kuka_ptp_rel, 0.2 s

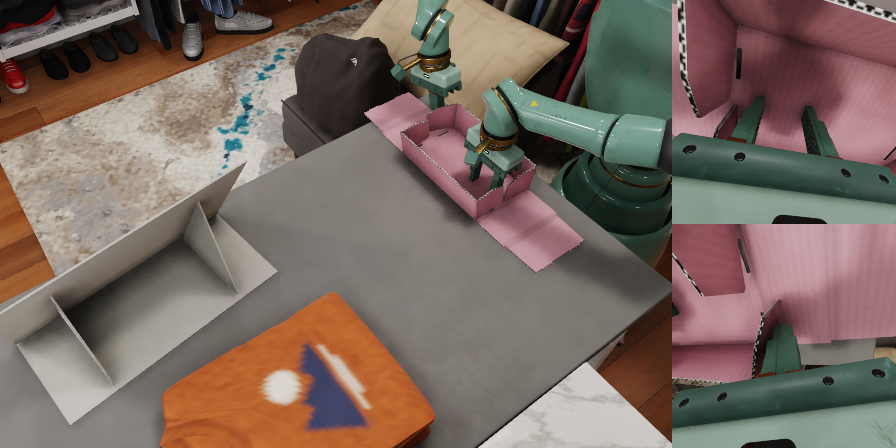R joints 106 66 -117 115 -104 67 25, 444 -264 30, -1 26 -97, 0 -97 -26, 0. L joints 94 -4 -102 73 113 -93 106, 492 -63 15, 1 0 -100, -1 -100 0, 45. Torso joints 255. Base. Camera 1216 447 925, -36 -51 -78, -82 57 0

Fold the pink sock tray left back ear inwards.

R: PTP_REL {A1 -0.70, A2 -2.96, A3 0.97, A4 -1.13, A5 0.10, A6 -0.27, A7 2.05}
L: GRIP(45.3)
